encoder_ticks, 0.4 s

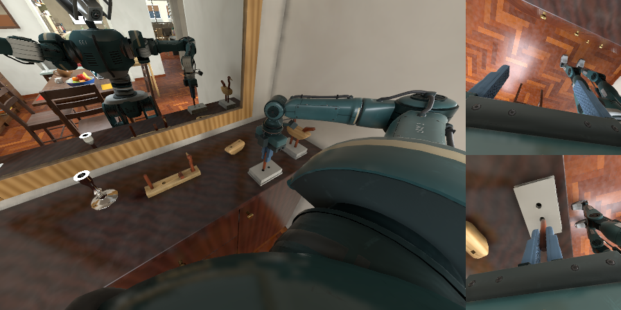R joints 64 91 -73 112 87 -81 -61, 349 -448 107, 0 0 -100, -99 13 0, 11. L joints 99 -6 75 111 76 102 73, 288 500 274, 0 0 -100, 0 -100 0, 110. Torso joints 511. Base. Head -41 42. Camera 93 -54 525, 56 -48 -67, -65 -76 0
2773,3081,1212,3324,3036,1130,1356,11,3170,1976,2900,3311,2914,3204,2877,110,511,0,0,2048,1586,2526

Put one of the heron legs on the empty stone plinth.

2766,3073,1207,3314,3030,1140,1354,0,3170,1976,2900,3311,2914,3204,2877,110,511,0,0,2048,1587,2526
